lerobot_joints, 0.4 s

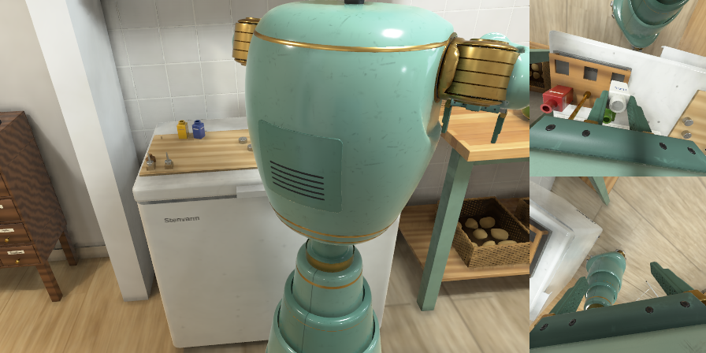R joints 77 54 -79 128 119 -115 111, 354 -210 200, 0 0 -100, 0 -100 0, 110. L joints 78 42 -89 120 109 -107 -28, 373 153 152, 0 0 -100, -64 77 0, 33. Torso joints 418. Base. Camera -722 -341 673, 68 51 -52, 58 -81 -4
{"right_j1.pos": 76.5, "right_j2.pos": 53.9, "right_j3.pos": -78.8, "right_j4.pos": 128.4, "right_j5.pos": 118.7, "right_j6.pos": -115.3, "right_j7.pos": 111.4, "right_grip.pos": 100, "left_j1.pos": 77.5, "left_j2.pos": 41.9, "left_j3.pos": -88.5, "left_j4.pos": 119.9, "left_j5.pos": 108.8, "left_j6.pos": -106.9, "left_j7.pos": -28.1, "left_grip.pos": 30, "t1.pos": 418.0, "forward.pos": 0.0, "left.pos": 0.0, "turn_left.pos": 0.0}

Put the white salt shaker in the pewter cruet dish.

{"right_j1.pos": 76.5, "right_j2.pos": 53.9, "right_j3.pos": -78.8, "right_j4.pos": 128.4, "right_j5.pos": 118.6, "right_j6.pos": -115.3, "right_j7.pos": 111.4, "right_grip.pos": 100, "left_j1.pos": 71.2, "left_j2.pos": 40.9, "left_j3.pos": -89.3, "left_j4.pos": 116.8, "left_j5.pos": 100.3, "left_j6.pos": -102.9, "left_j7.pos": -31.4, "left_grip.pos": 0, "t1.pos": 418.0, "forward.pos": 0.0, "left.pos": -0.1, "turn_left.pos": 0.0}
